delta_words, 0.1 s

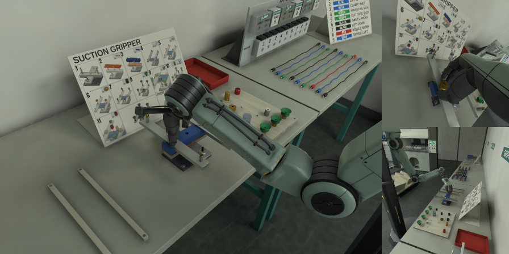R -19 564 666, -2 100 5, -4 -5 100, 35, tips 20 29 148, 31 83 150, 8 83 149, -13 49 80. Base. Camera 669, 4 62 78, 100 -6 0

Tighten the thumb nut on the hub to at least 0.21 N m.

R right 1 ccw 18 close 1t500501500i500500500r500500500 B500500500
